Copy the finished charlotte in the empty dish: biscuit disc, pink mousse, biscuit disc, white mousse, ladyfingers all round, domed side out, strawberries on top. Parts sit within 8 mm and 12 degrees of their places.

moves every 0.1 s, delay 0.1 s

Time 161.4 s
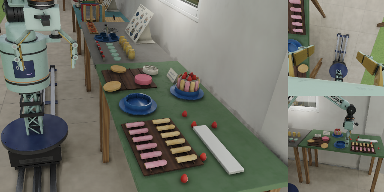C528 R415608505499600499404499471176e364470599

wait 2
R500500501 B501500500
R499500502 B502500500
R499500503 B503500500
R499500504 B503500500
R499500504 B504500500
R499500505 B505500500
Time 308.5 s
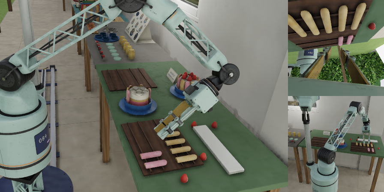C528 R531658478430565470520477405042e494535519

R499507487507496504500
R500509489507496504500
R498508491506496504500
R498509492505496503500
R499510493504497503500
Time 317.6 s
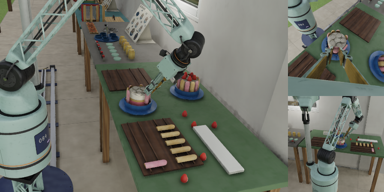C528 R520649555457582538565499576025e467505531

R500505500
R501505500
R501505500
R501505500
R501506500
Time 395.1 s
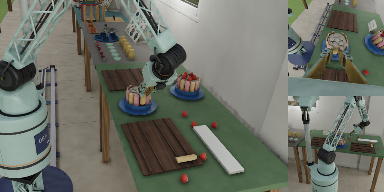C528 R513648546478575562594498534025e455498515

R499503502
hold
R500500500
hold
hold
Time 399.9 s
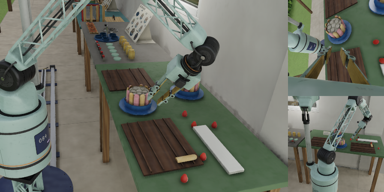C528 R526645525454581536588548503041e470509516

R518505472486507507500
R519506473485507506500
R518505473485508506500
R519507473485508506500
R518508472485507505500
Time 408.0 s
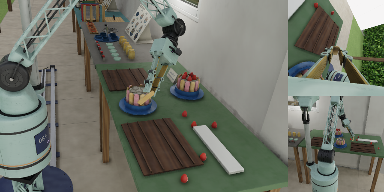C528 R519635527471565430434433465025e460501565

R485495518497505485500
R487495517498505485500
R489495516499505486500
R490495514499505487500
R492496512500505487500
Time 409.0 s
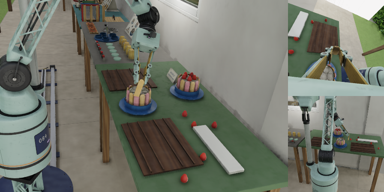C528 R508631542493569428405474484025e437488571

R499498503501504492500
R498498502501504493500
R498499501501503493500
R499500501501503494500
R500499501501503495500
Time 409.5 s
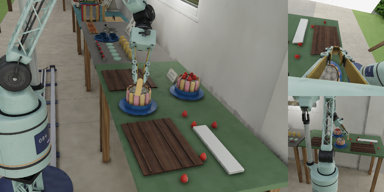C528 R507630543498571429401489491025e432486570

R501499500501503496500
R500499500501502496500
R499500501501502496500
R499500501500501497500
R500500500500501499500
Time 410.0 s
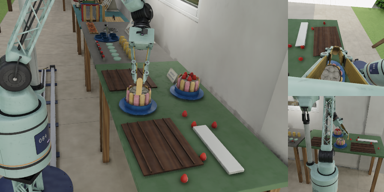C528 R507630543501572431400498496025e430484570

R500499499500501499500
hold
hold
hold
B500500504
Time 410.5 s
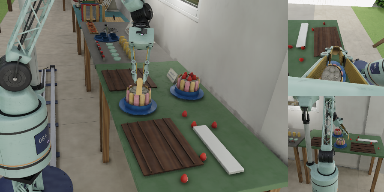C528 R507629543501572430400499497025e429484569

B500500517
B500500534
B500500549
B500500559
B500500564
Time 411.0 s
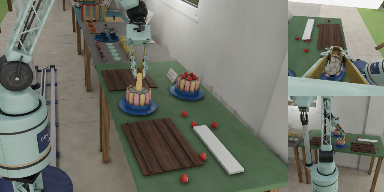C528 R506629560509572431401499485025e426484576

B500500562
B500500554
B500500541
B500500524
hold
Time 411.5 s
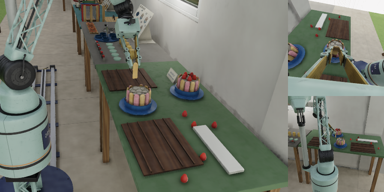C528 R499629590523571434406499466025e418484591

hold
R500503500500500500500 B500500500
R500506500
R501511499
R502516498
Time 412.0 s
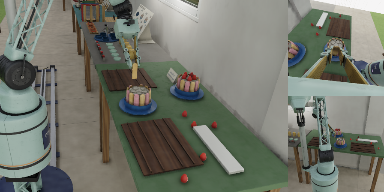C528 R499631591524571434406499465025e418485592

R502519498
R502519498
R501518497501500500500
R500517496
R500515496
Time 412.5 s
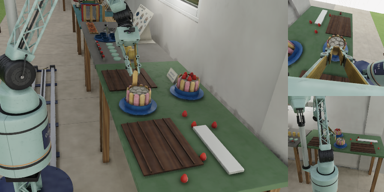C528 R500641589523571433406499466025e424489597

R501513496
R501510496
R501508496
R501507496
R501506496
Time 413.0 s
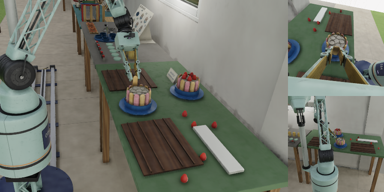C528 R500648587523571434406499466025e427491598

R500504497
R500503499
hold
hold
hold
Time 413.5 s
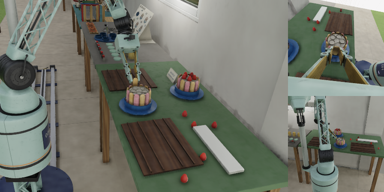C528 R500650586523571434406499466025e429492599

R501500500
R501500499
R501500498
R501501497
R501501497
R501500497
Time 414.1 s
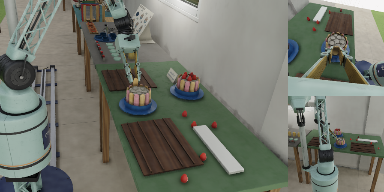C528 R501650585523571434406499466025e429492598

R501500499
hold
R500502500
R499504500
R500505500
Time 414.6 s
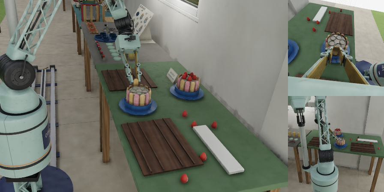C528 R501650584523571434406499466025e430492598

R500505500
R500504500
R500504500
hold
R500501500
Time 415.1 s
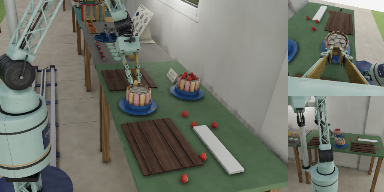C528 R501653584523571434406499466025e431493600

hold
hold
R500500500500501500515
R500500500500501500508
hold
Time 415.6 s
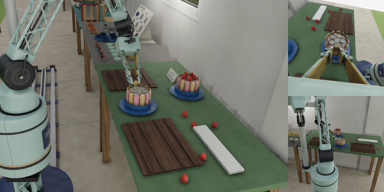C528 R501653584523571434406499466025e431493600

hold
hold
hold
hold
R499496503
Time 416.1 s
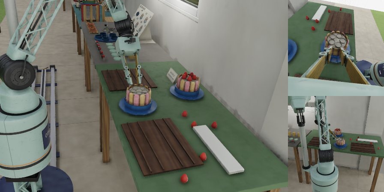C528 R501653584523571434406499466033e431493600

R498492505
R496485509
R497481511501501500500
R502482506506505501500
R509486498510509503505
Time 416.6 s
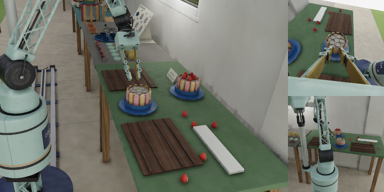C528 R500646589522573435405500467033e427491598

R512489493512511503500
R514493492513511503503
R516495490514511502500
R518496490514510502504
R519496489514510501500
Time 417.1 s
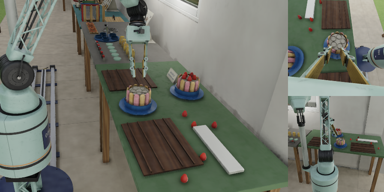C528 R507642584506587451401500487036e427486583

R521496488514510500500
R522497487514510500500
R521498486514510500500
R524501485514509499500
R525503483514509498504
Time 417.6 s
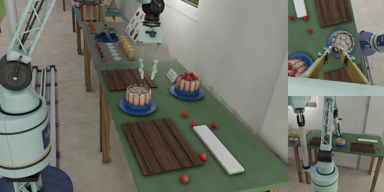C528 R518640577497597475400499507037e432485569

R527504483514510497500
R527504483514510497500
R527506482514509496500
R528508481513509495500
R528508481513510495500
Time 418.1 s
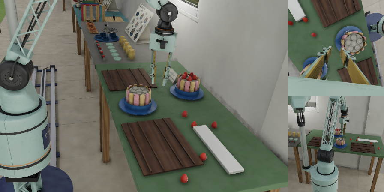C528 R533643568499600502403499525041e439486555

R529509481513510495500
R529510481512509494500
R528510482511509493500
R528512484510509494500
R528512486509508494500
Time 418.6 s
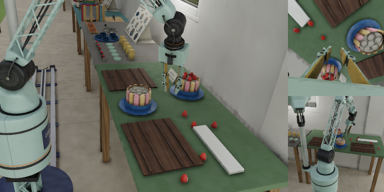C528 R549649557510597523409499542041e448491542

R525514487508508494500
R520516488507508494500
R518516490506508494500
R516516491506507494500
R513515491504506495500
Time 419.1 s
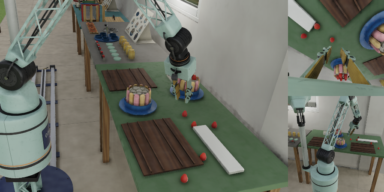C528 R562656551522591534416500555041e456497533

R510516493503505496500
R507517497502504498500
R504517498
R502515500500501499500
R500513501
